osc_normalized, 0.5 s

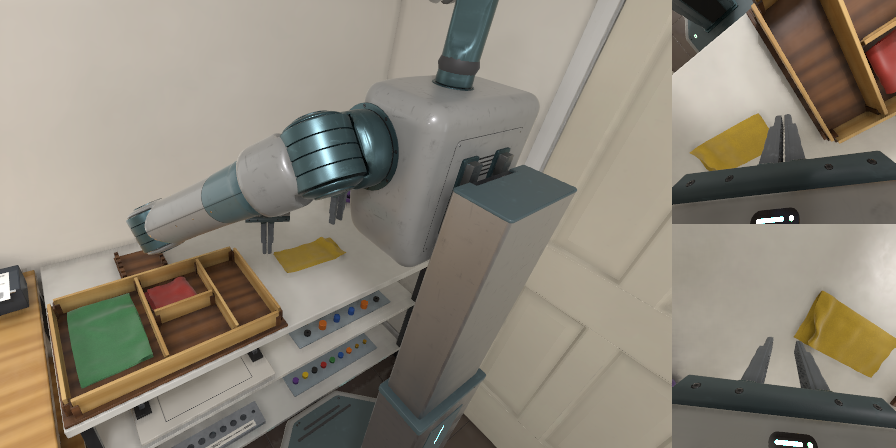R 579 -255 68, -7 6 -100, -29 96 7, 39. L 492 95 112, 0 -1 -100, 42 91 -1, 4. Base. Camera -319 550 855, 62 -56 -56, -60 -79 12

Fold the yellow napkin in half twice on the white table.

[-0.085, 0.260, -0.115, -0.072, -0.059, -0.363, 0.38, -0.002, 0.006, 0.003, 0.000, 0.002, -0.006, 0.89, 0.000, 0.000, 0.000]
